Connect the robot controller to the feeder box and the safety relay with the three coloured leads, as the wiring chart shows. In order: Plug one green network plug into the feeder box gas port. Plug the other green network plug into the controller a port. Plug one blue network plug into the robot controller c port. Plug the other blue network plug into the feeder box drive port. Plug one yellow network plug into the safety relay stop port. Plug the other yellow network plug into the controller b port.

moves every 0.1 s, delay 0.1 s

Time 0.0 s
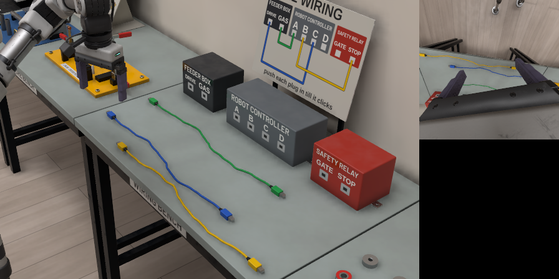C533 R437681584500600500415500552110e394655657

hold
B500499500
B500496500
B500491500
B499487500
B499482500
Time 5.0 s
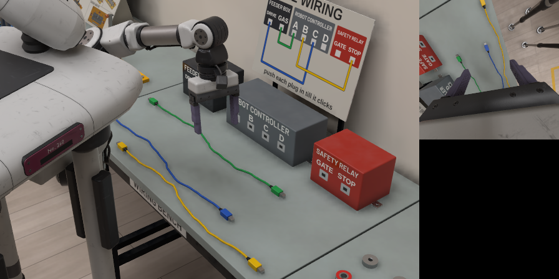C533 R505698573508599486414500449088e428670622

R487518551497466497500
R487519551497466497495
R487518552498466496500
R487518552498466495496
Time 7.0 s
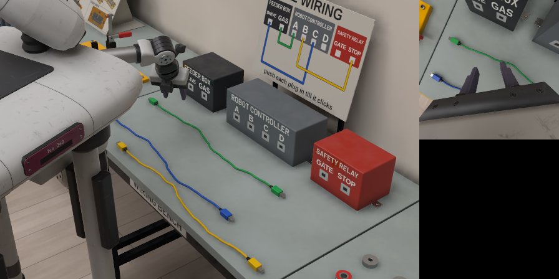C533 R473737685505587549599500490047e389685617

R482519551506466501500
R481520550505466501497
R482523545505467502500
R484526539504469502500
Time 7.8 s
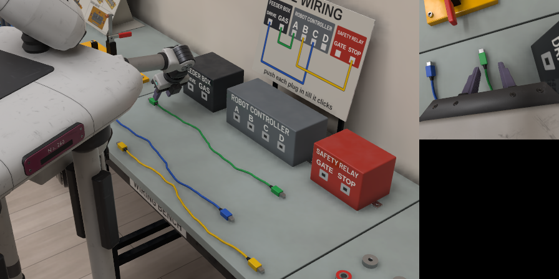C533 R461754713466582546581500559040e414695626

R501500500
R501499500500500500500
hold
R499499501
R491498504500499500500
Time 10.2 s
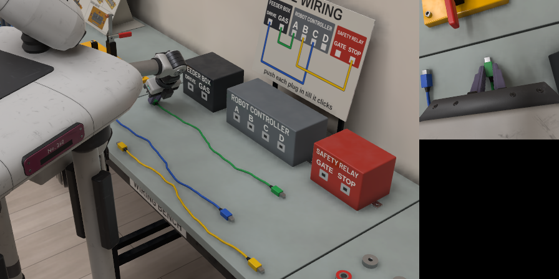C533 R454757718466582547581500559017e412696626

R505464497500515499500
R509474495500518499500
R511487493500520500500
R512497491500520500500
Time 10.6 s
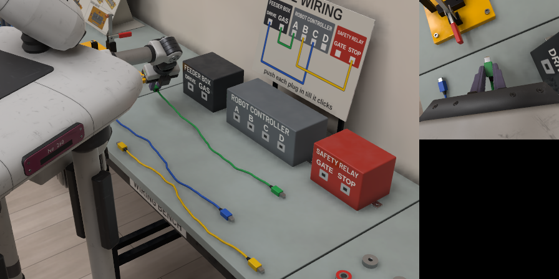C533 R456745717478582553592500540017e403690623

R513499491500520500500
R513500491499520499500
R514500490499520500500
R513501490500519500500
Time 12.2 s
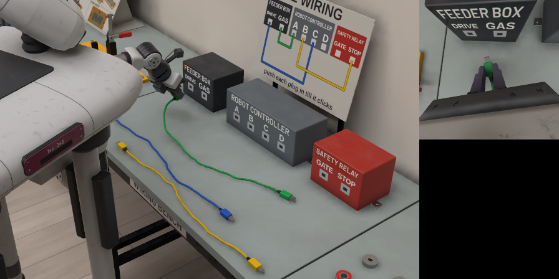C533 R477746700538582543575500434017e386697617

R522515508500517500500
R521513512500512500500
R518507512
R511501508
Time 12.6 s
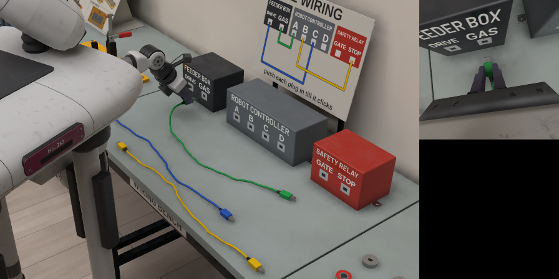C533 R486751703546582534560500420017e395702620

hold
hold
hold
R500500500500501500500
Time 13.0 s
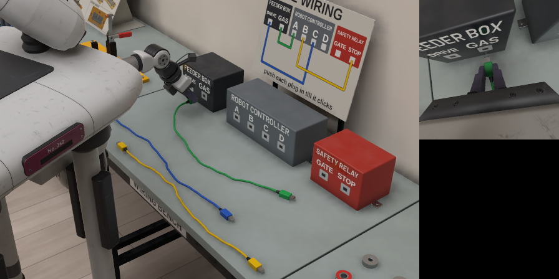C533 R488751704546582534560500420017e396702621

hold
R501500501
R504499503500501500500
R507499505
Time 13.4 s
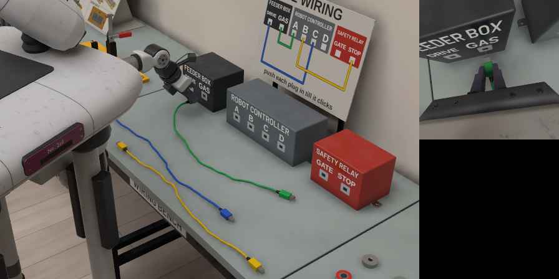C533 R488751705546582534559500420017e397703621

R508499505500501500500
R506499505
R505499504
R505500504
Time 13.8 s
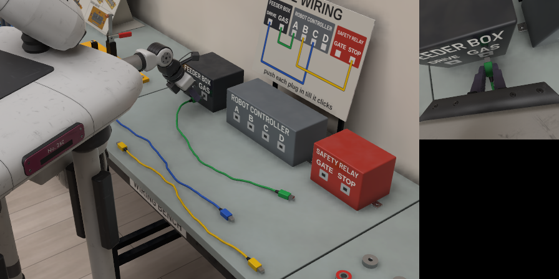C533 R491750706547582533558500419017e400703622

R505500503
R503500503
hold
hold
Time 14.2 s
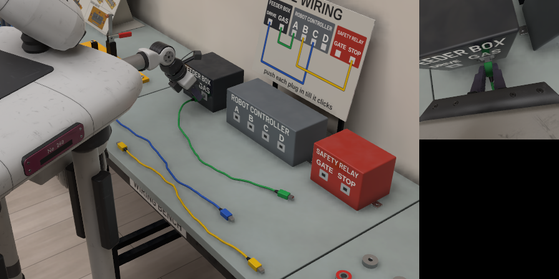C533 R492750708547582533558500419017e402703623

hold
R504500503
R507500504
R508501506
R508501506
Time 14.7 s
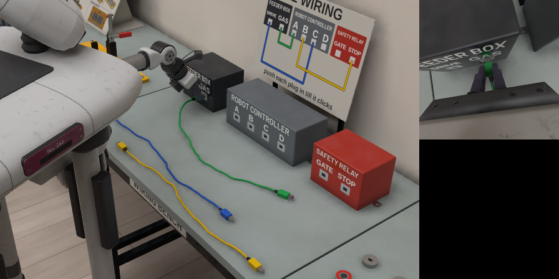C533 R493750708546582533559499419017e404702624

hold
R507501505
R503501502
R501501501
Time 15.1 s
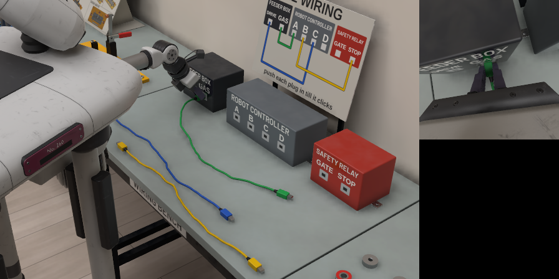C533 R494750709546582533558499419017e405703624

R500501500
R499501499
hold
hold
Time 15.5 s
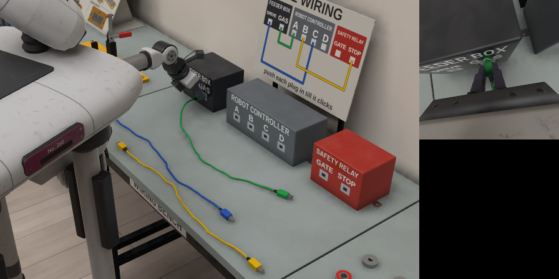C533 R494750709547582534559500419017e404703624

R499500499500500500523
hold
hold
R499500499
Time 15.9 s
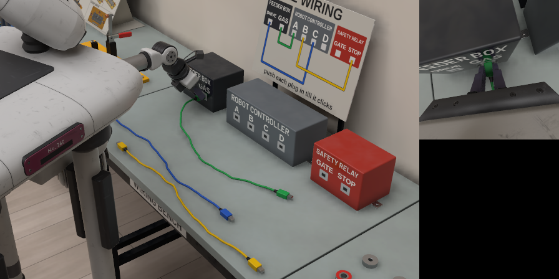C533 R494750709547581534559500419023e404703624

hold
hold
R499499499
R495491496
R491481490500501500500
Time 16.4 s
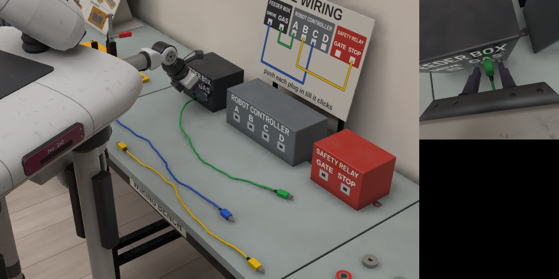C533 R494750708547582534559500419040e404703623

R491472478499504500500
R496471465499507500500
R508479455500511500500
R520491449500514500500
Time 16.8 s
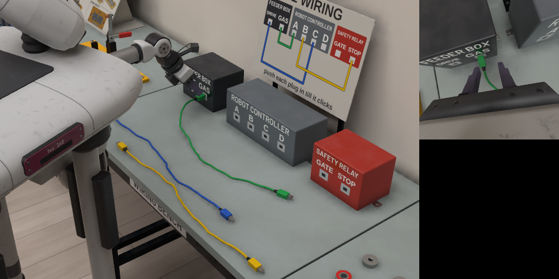C533 R491739698549582530553500415040e396698621

R528499447500516500500
R529501448500516500500
R529502447499516500500
R529502447499516500500
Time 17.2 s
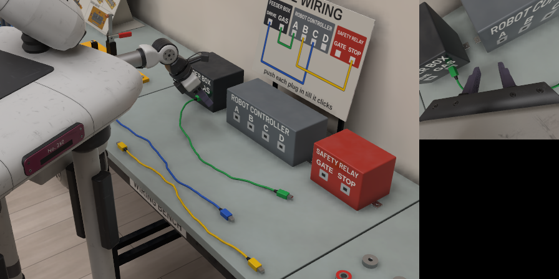C533 R503739674555582518531500405040e392697619

R529502447499516500500
R529501448500516500500
R528501448500515500500
R528502448500516500500
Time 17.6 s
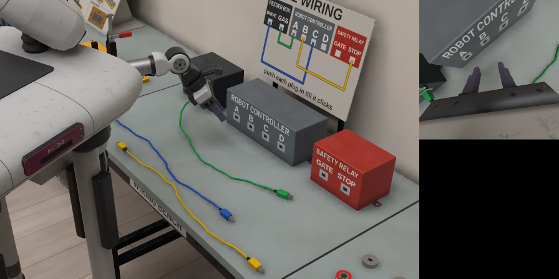C533 R515739652557582506510500400040e396698621

R528502448499516500500
R528502448499516500500
R528501448500515500500
R527501448500515500500
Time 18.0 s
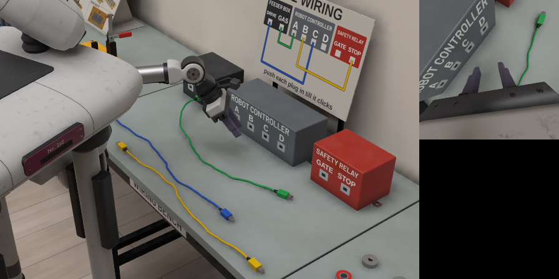C533 R526740631557582493488500401040e403699623

R527501448500516500500
R527502448499516500500
R527504448499516500500
R527506449500516500500
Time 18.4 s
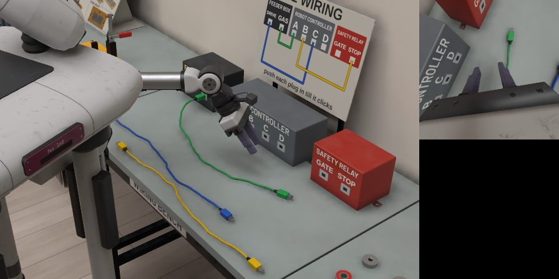C533 R536741612554582482469500405040e412699626

R525511454500517500500
R521515462500517499500
R514517475500514499500
R508515487500510500500
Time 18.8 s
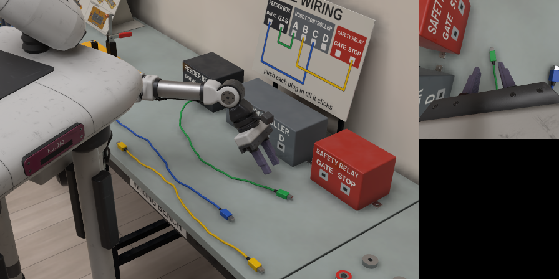C533 R545746595548582470447500415040e426702627

R504509495
hold
hold
hold
R504506496
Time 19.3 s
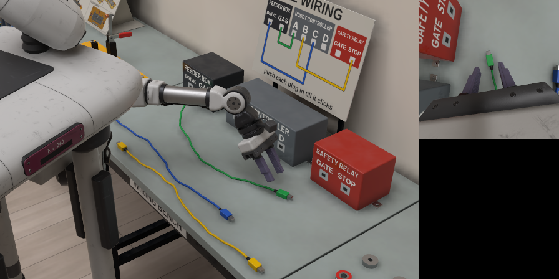C533 R547749593546582467442500418040e430705627

R508512493499500499500
R511519490
R511521491
R509520492
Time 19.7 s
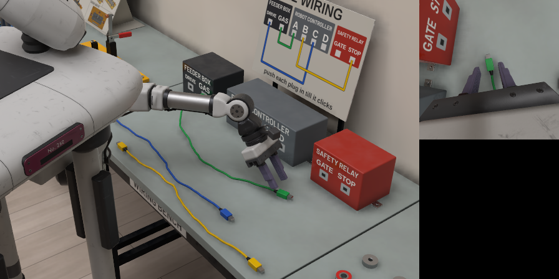C533 R550756589547582466442499419040e434709626

R506516496e507512498
R503509498e502508499
R501503499
hold
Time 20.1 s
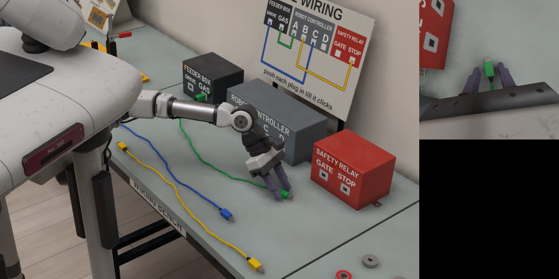C533 R552760588547582466442500418040e436712626

R500499500500500500460
R500500500
hold
hold
hold
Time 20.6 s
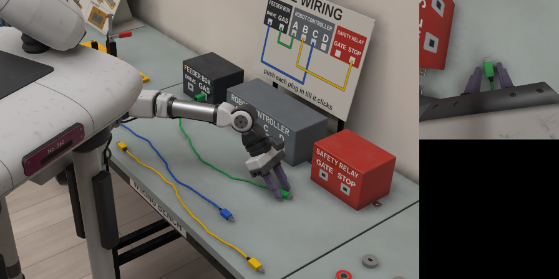C533 R552760588547582466442500418027e436712626

hold
hold
hold
R500489501500497500500
R499477503500494500500
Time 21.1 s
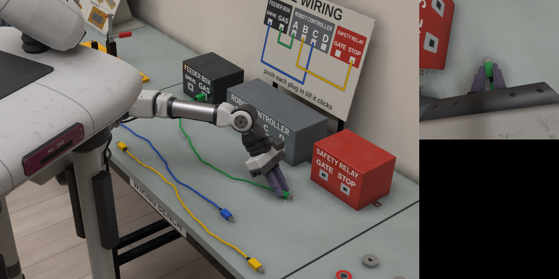C533 R552760588547582466442500418017e436711626

R495467510500489500500
R490465519500485500500
R482474531500483500500
R476486540500482500500
